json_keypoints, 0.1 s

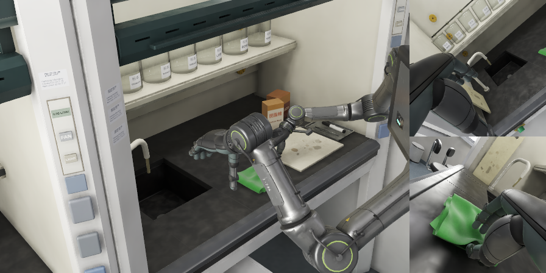R 517 -444 34, 27 26 -93, 67 64 38, 31, tips 18 32 148, 25 80 149, 4 80 149, -15 81 145, -33 83 130. L 686 203 426, 15 -20 -97, -55 80 -25, 114, tips 18 13 147, 25 -124 148, 5 -125 149, -15 -125 145, -33 -123 122. Camera 621 1296 1117, 8 -88 -47, -100 -7 -5
{"right": {"points": [484.7, -475.4, 145.1, 500.0, -460.1, 24.4, 534.0, -427.6, 43.4], "thumb": [17.9, 31.5, 148.2], "index": [24.9, 80.1, 149.0], "middle": [4.3, 80.0, 149.0], "ring": [-15.0, 80.8, 145.1], "little": [-32.8, 83.3, 130.1]}, "left": {"points": [668.5, 226.4, 542.5, 649.3, 256.3, 409.7, 723.6, 149.6, 442.7], "thumb": [17.9, 12.6, 147.0], "index": [25.0, -124.1, 148.4], "middle": [4.7, -124.5, 149.1], "ring": [-14.9, -125.3, 144.7], "little": [-33.4, -123.0, 122.4]}}

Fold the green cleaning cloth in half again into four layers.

{"right": {"points": [476.6, -482.7, 155.2, 489.5, -470.6, 33.2, 527.3, -434.2, 53.8], "thumb": [17.9, 26.5, 148.2], "index": [24.9, 84.1, 149.0], "middle": [4.3, 84.0, 149.0], "ring": [-15.0, 84.7, 145.1], "little": [-32.8, 87.3, 130.1]}, "left": {"index": [25.1, -124.1, 148.4]}}
